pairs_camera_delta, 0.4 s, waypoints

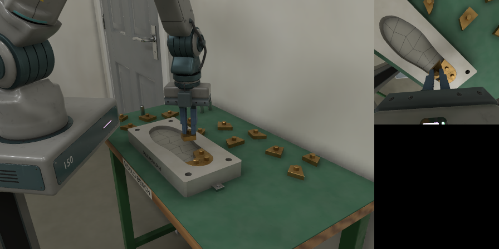R 6 11 829, 4 91 40, 98 4 -20, 12. Base. Camera 1231, -4 -91 -40

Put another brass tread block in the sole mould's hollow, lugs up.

position x=-6 y=+35 z=-19 rotation rx=-0.5 ry=-11.6 rz=-5.0 grip=-12
